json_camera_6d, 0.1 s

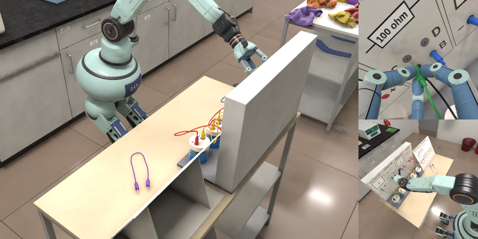R 318 -174 1424, 55 80 -23, -63 58 52, 8, tips 0 -11 144, 12 5 144, -12 6 145. Base. Camera 984, 2 -79 -61
{"arm": {"position": [0.318, -0.174, 1.424], "rotation": [-0.553, 0.140, -0.821, -0.626, 0.580, 0.521], "gripper": 0.008, "thumb": [0.000, -0.011, 0.144], "index": [0.012, 0.005, 0.144], "middle": [-0.012, 0.006, 0.145]}, "base": [0.000, 0.000, 0.000]}

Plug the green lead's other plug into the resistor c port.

{"arm": {"position": [0.320, -0.174, 1.424], "rotation": [-0.538, 0.150, -0.830, -0.619, 0.598, 0.509], "gripper": 0.001, "thumb": [0.000, -0.009, 0.143], "index": [0.004, 0.003, 0.140], "middle": [-0.004, 0.004, 0.141]}, "base": [0.000, 0.000, 0.000]}
